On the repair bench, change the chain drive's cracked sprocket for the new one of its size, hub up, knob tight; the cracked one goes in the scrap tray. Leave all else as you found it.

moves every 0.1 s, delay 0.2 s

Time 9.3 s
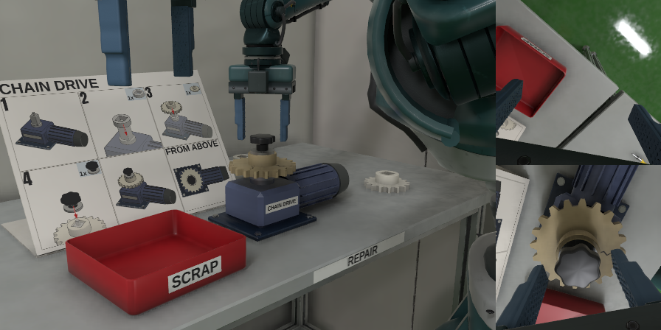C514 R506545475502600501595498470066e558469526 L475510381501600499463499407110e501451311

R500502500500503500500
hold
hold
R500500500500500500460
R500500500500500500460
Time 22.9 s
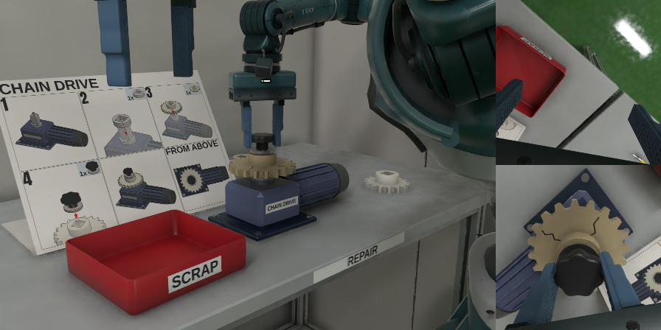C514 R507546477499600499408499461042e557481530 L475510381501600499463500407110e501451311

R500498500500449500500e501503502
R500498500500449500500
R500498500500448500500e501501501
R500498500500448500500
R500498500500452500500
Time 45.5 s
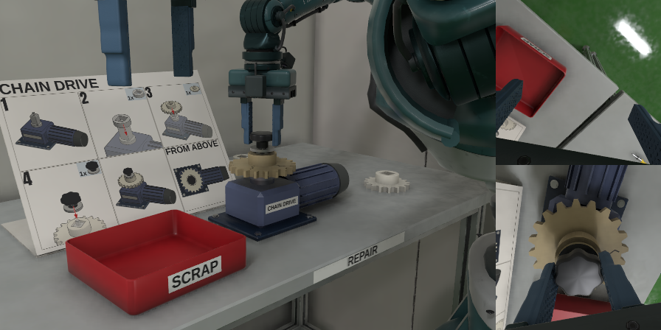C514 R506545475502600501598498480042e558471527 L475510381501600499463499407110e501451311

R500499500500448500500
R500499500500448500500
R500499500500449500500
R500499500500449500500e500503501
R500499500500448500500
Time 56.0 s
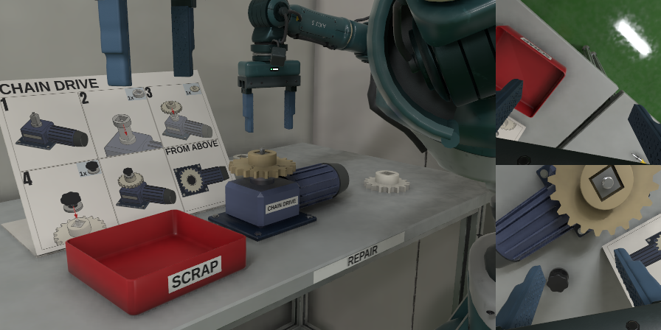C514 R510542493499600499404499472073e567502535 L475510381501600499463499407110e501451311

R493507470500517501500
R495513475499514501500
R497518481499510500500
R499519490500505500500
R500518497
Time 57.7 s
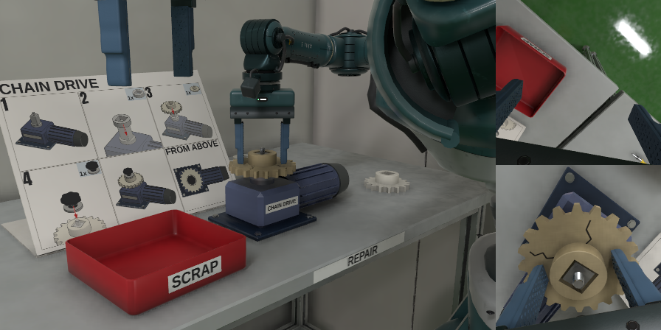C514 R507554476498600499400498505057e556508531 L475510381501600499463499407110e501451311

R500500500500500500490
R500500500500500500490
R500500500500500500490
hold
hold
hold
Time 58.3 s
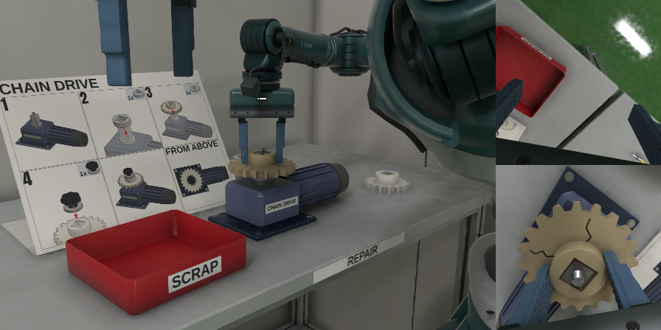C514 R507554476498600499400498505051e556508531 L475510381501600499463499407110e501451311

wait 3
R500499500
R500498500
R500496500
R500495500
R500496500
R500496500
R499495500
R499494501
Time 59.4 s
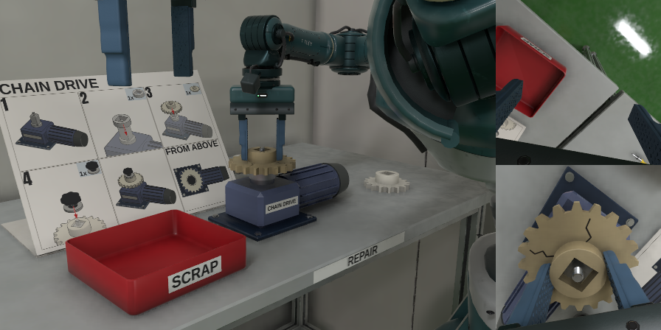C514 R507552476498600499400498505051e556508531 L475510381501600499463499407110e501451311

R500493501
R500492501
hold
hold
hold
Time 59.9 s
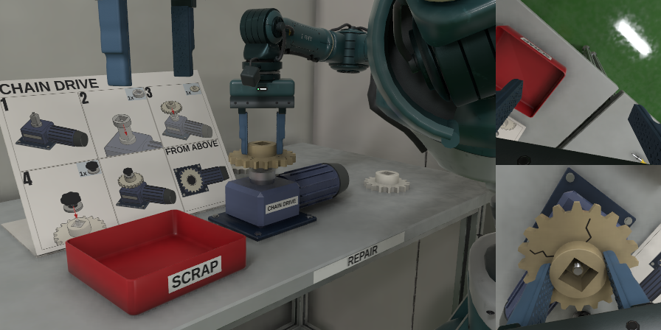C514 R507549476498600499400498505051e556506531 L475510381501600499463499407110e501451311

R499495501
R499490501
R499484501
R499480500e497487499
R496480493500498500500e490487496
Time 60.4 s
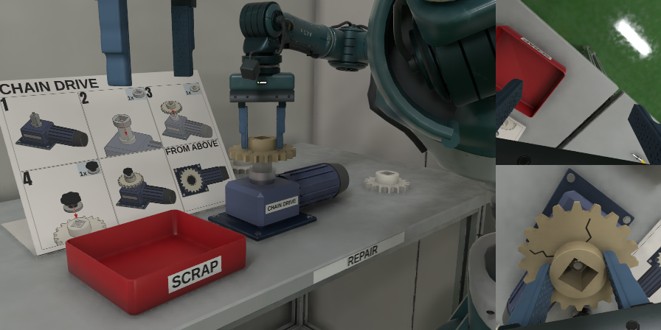C514 R507545477498600499400498505051e555505531 L475510381501600499463499407110e501451311

R490483486500496500500e483483493
R483488479500494499500e475484486
R478492473500492500500e469486480
R477499470500490500500
R475502469500489501500
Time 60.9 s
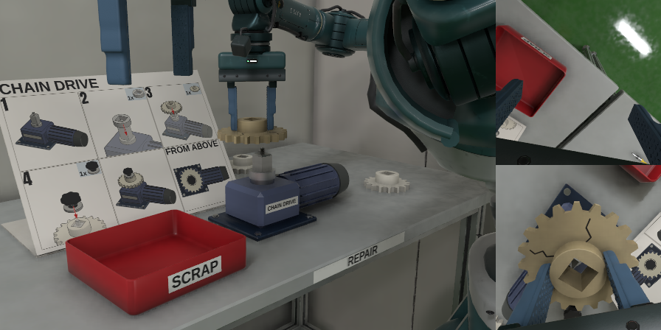C514 R500537468499600499400499496051e545497525 L475510381501600499463499407110e501451311

R475505469500489501500
R476508469500489500500
R475508469500488500500
R475508469499489501500
R476510470499490501500
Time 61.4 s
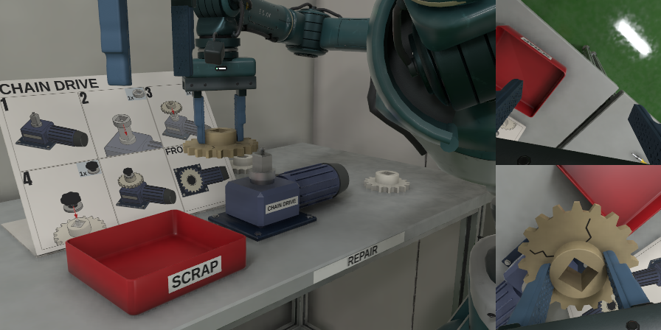C514 R486540452500600499403499475051e529497511 L475510381501600499463499407110e501452311

R476512470500490500500
R477512470500492500500
R478512471500493501500
R481514475500494501500
R484515478500495501500
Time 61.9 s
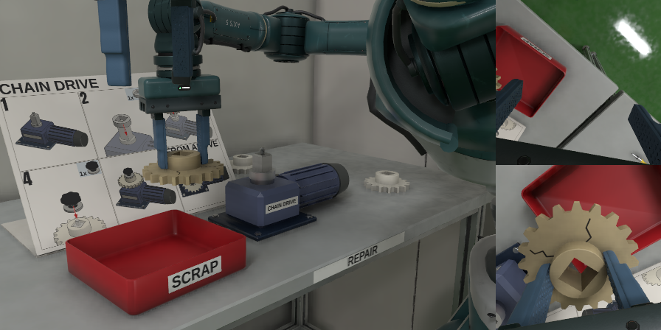C514 R473547436500600499409499459051e518500495 L475510381501600499463499407110e501452311

R488516482500497500500
R491518486500498500500
R494519491
R497519496499499501500
R500518499
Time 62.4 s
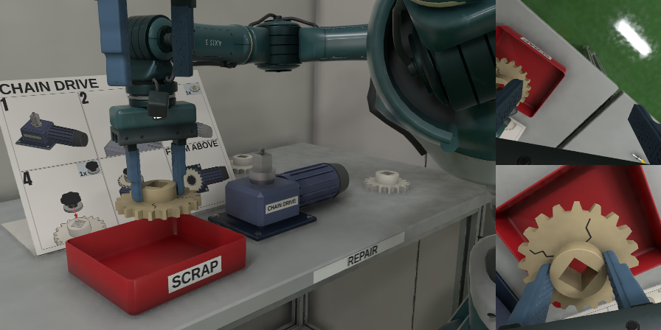C514 R467556427500600499411499454051e514504484 L475510381501600499463499407110e501452311

R500516500500500500500
R500512500
R500509500
R500504501
hold
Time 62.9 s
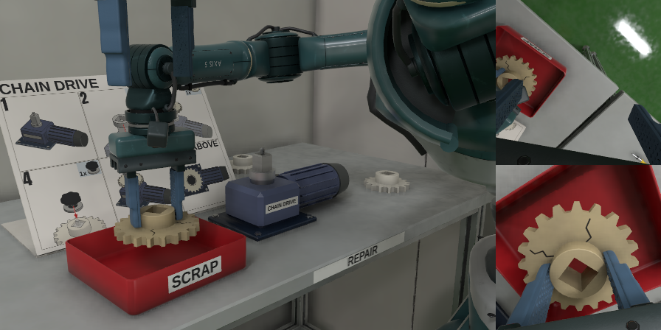C514 R467564427499600498411499454051e514508484 L475510381501600499463499407110e501452311

hold
hold
R500506500
R499513500
R500517499
R500517499
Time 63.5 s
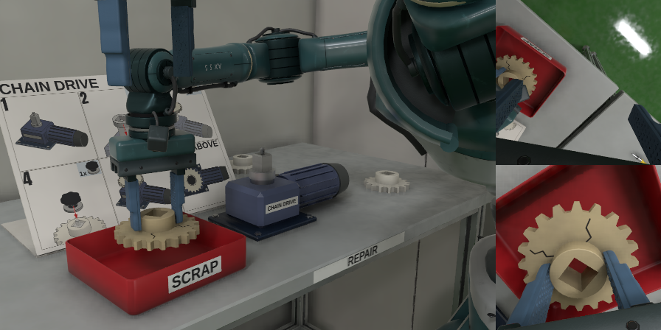C514 R466566427499600498411499454051e514509484 L475510381501600499463499407110e501452311

R500516500
R500514500
R500511501
R500509501
R501507501
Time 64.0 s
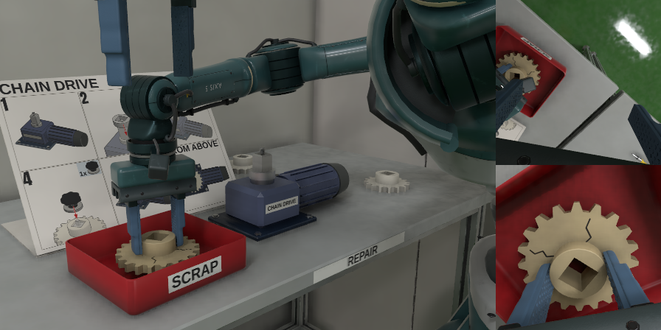C514 R466575427499600498411499454051e514514483 L475510381501600499463499407110e501452311

R501505500
hold
R500501500
hold
hold
R500501500500500500521
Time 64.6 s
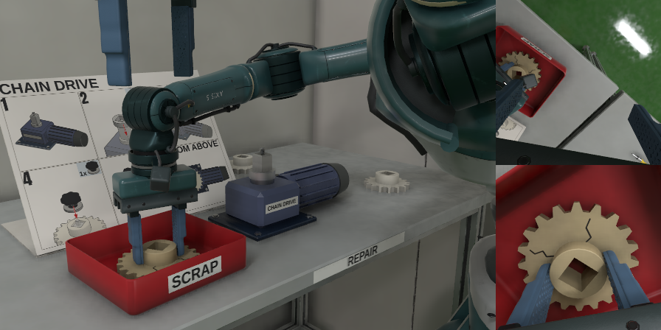C514 R467577427499600498411498454051e515515483 L475510381501600499463499407110e501452311

hold
hold
hold
R500500500
hold
hold
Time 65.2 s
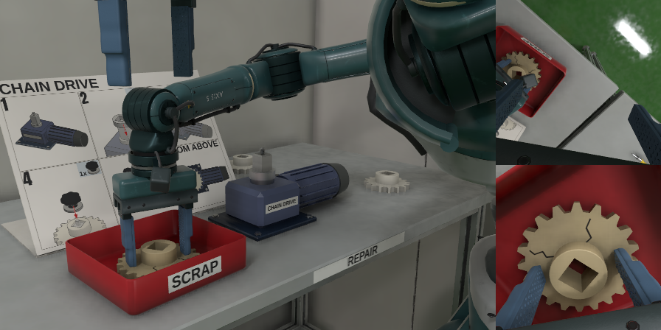C514 R467578427499600498411498454072e515515483 L475510381501600499463499407110e501452311

hold
R500491500
R500481500
R500472501
R501467503
R506462510
R513460518
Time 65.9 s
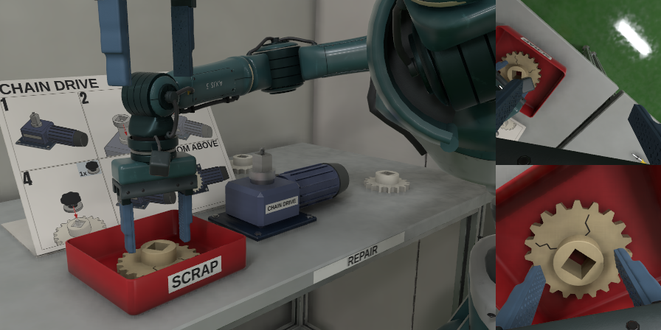C514 R467569428499600498411498454072e514509485 L475510381501600499463499407110e501452311

R519463525500501500500
R523468530
R526472533500501499500
R528475535500502499500
R528482537
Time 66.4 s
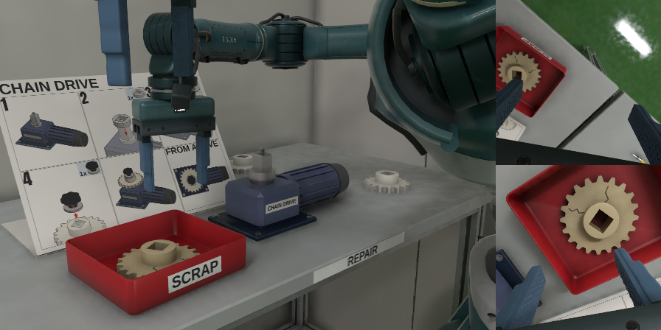C514 R476549440498600498411498454072e521500501 L475510381501600499463500407110e501452311

R527486540500501499500
R528490542500502499500
R528491543
R527493543501502499500
R526494543501502499500
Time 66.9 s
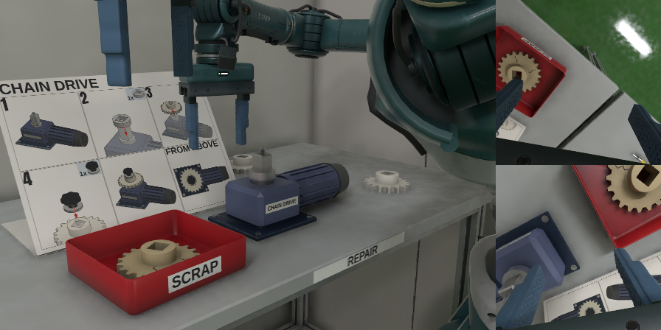C514 R491541460498600498410498457072e538498520 L475510381501600499463500407110e501452311

R525496543500502499500
R525497544500502499500
R523498545500502500500
R521500545500502500500
R520502546500502499500
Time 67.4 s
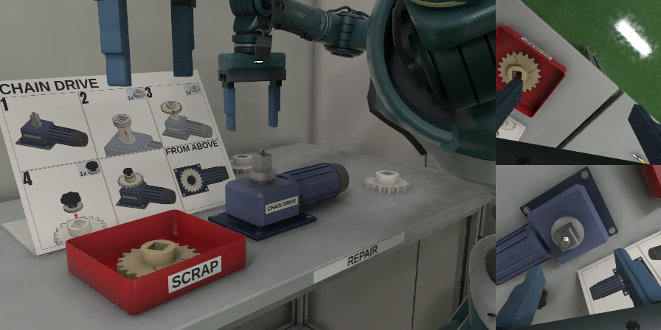C514 R505538483499600498408498461072e561498534 L475510381501600499463500407110e501452311

R519502547
R518503548501501500500
R516505548501502500500
R513505548
R510505548500502500500
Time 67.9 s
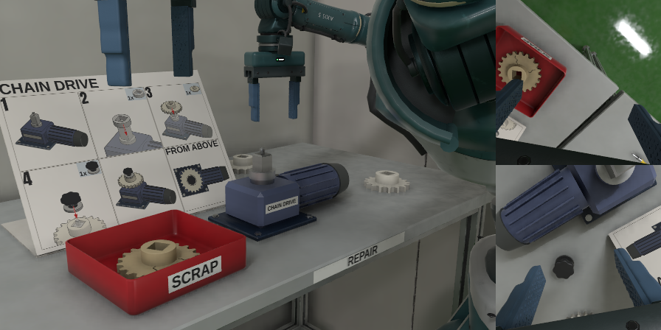C514 R516539508499600498407498463072e584500538 L475510381501600499463500407110e501452311

R504507548
R498509549501502500500
R491511549501503500500e498500501
R485513547e489499501
R482514545500502500500
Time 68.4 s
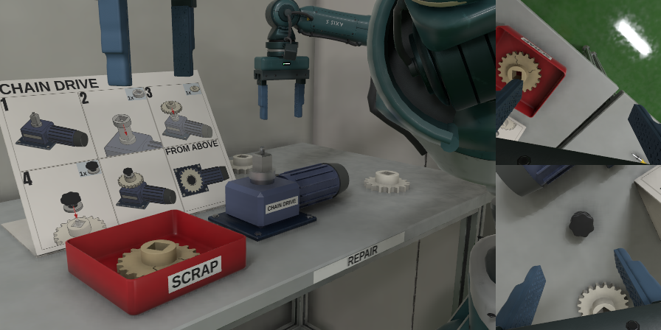C514 R519543535499600498406498467072e592501538 L475510381501600499463500407110e501452311

R480516544501502500500
R480519541501502500500
R479520537501502500500
R479520532
R480520527
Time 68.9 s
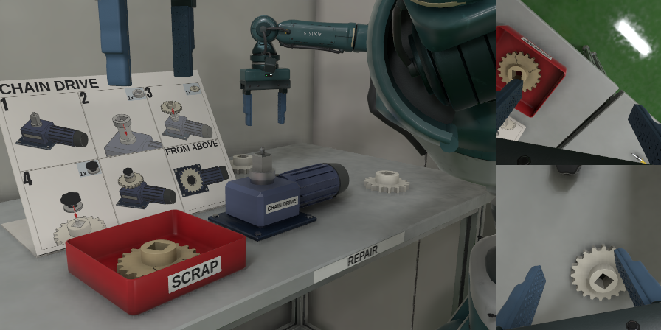C514 R510552558499600498405499470072e580503538 L475510381501600499463499407110e501452311

R483520521
R486520517
R489518513
R491516510
R493514507
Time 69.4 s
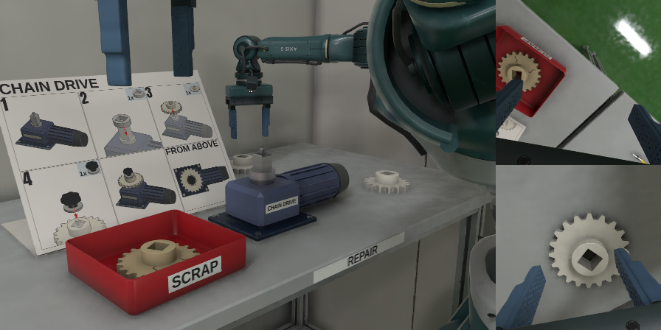C514 R502562571499600498404499471072e566506535 L475510381501600499463499407110e501452311

R495511505
R497506503
hold
hold
hold
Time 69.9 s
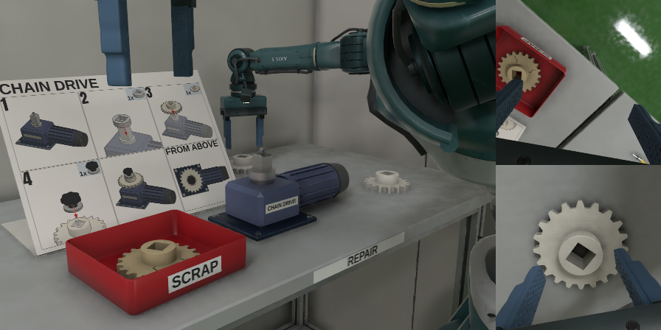C514 R499568574499600499404499471072e562508533 L475510381501600499463499407110e501452311

R498508500
R497516500
R498520500
R499519501
R499515501
R500511501
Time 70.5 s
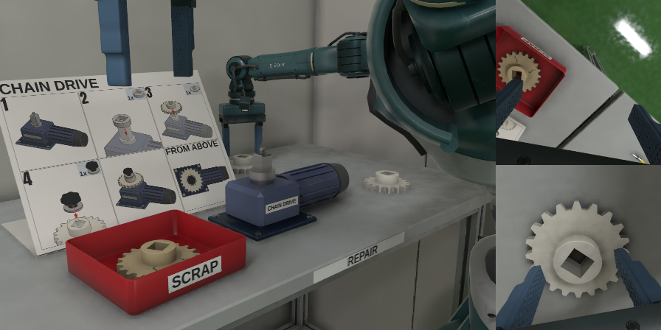C514 R498574574499600499404499471072e560511532 L475510381501600499463499407110e501452311

R500506501
R500502500
hold
hold
R500500500500500500460
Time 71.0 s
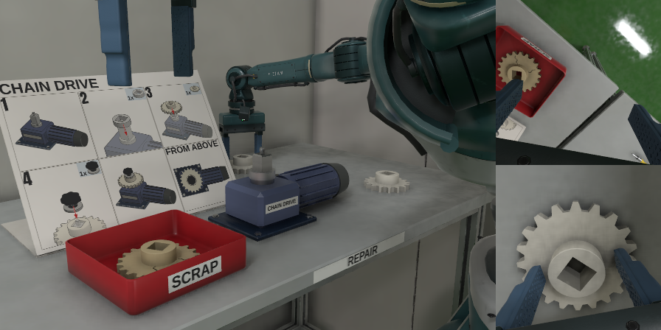C514 R498578575499600499404499471072e559512532 L475510381501600499463499407110e501452311

R500500500500500500460
R500500500500500500460
R500500500500500500460
R500500500500500500490
R500500500500500500490
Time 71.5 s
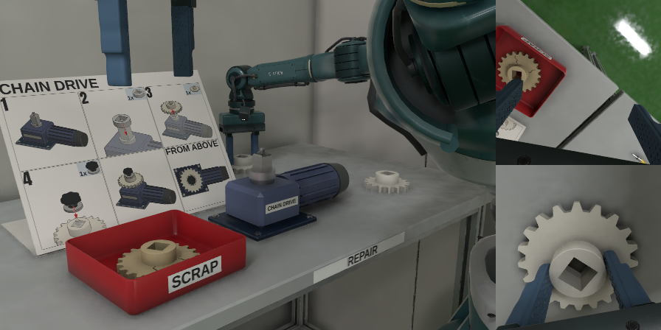C514 R498578575499600499404499471052e559512532 L475510381501600499463499407110e501452311

R500500500500500500490
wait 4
R500493500
R500486500
R501477498
R503471495
R509469488500501500500
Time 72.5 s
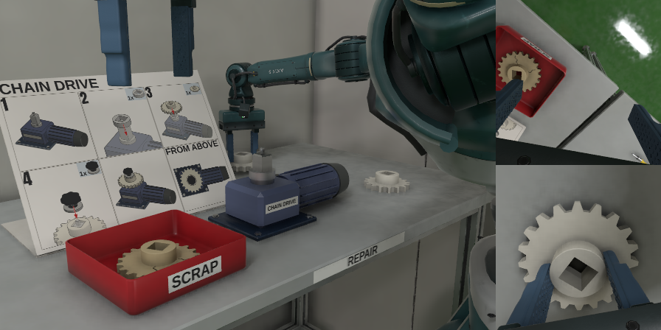C514 R498574574499600499404499471051e560510533 L475510381501600499463499407110e501452311

R514469481
R517471477499501500500
R518472475499502500500
R519474473499503500500
R519474471499503500500
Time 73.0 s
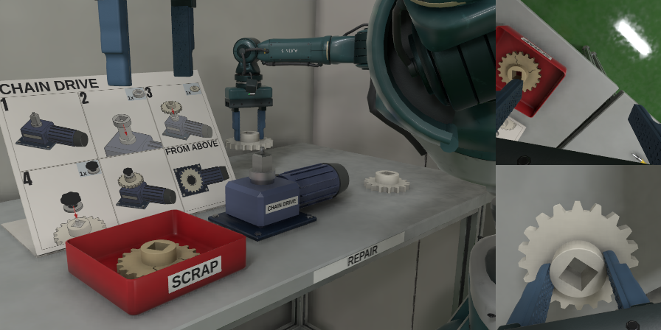C514 R504559566499600499404499472051e575504537 L475510381501600499463499407110e501452311

R518477469499503500500
R517480467499503500500
R515482465500504500500
R512484464500504499500
R510485463499504499500
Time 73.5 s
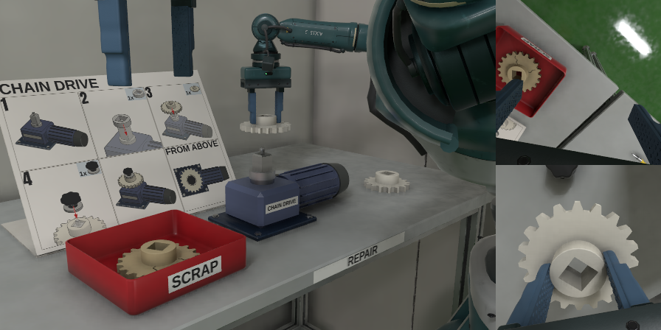C514 R514546549498600499402498478051e588501538 L475510381501600499463499407110e501452311

R509486462499505500500
R507488460499505500500
R505491460499505500500
R500493459499505500500e492496501
R496494458500505500500e484496500
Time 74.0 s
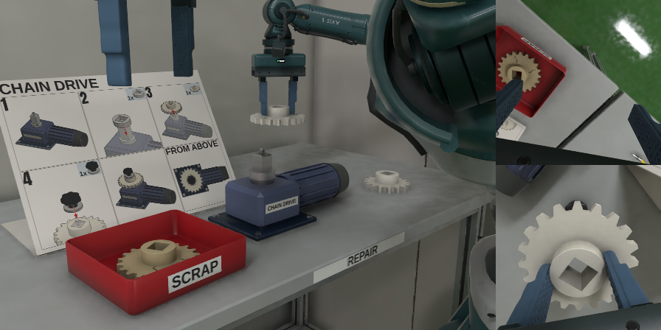C514 R519539529499600499401498487051e591500538 L475510381501600499463499407110e501452311

R493495458500505500500e479496499 Le501499500
R491496459499504500500
R489496460499504500500
R487497460500504500500
R488498460500504500500
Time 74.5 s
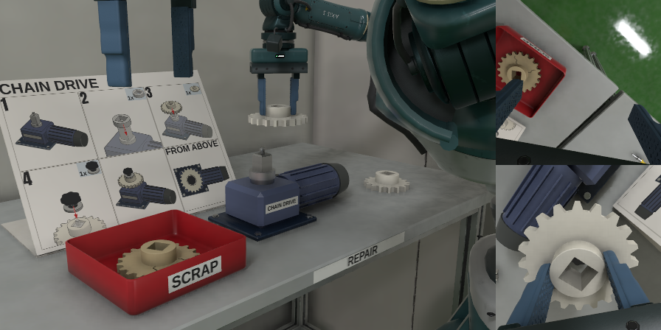C514 R515537507498600499400498496051e579498538 L475510381501600499463499407110e501451312

R490499461500503500500
R492500464499502500500
R494501468499502500500e476495492
R495503472500502500500e478497492
R495505475e479501492
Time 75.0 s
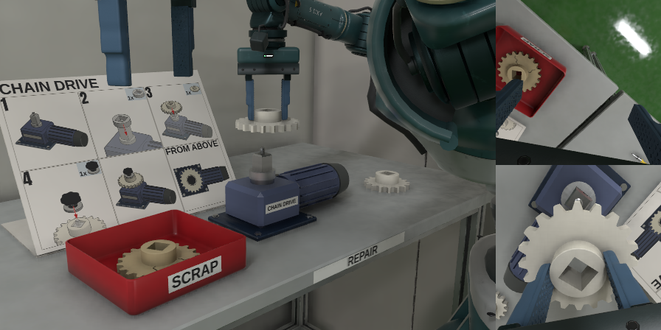C514 R510536486499600499400499502051e562497534 L475510381501600499463499407110e501451312

R496508482499501500500e485503494 Le499501499
R497510488
R499510495
R500507499
R500504500
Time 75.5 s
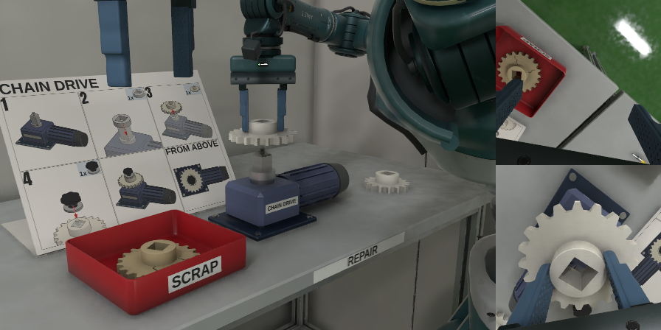C514 R507540476499600499400499504051e555499531 L475510381501600499463500407110e501452311

R500501500
hold
hold
R500502501501500500500
R499505501
R499506501
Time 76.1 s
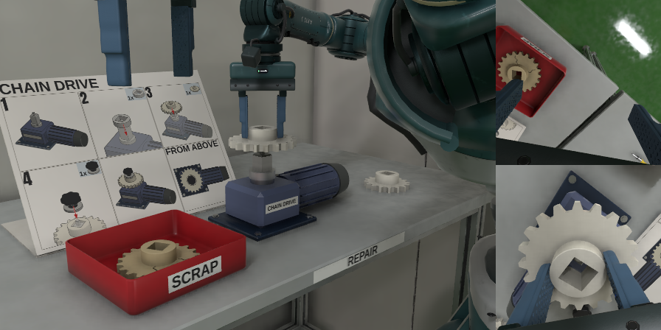C514 R507542476499600499400499504051e555500531 L475510381501600499463499407110e501452311

R500505500
R501505500
R500505499
R500504500
R500503500
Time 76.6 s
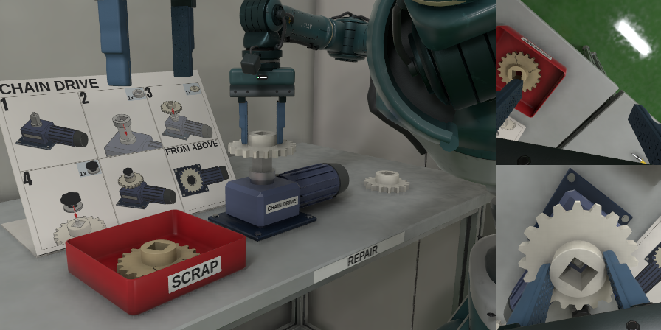C514 R507545476499600499400499504051e556501531 L475510381501600499463499407110e501452311

R500503500
R500503500
R500502500
R500502500
hold
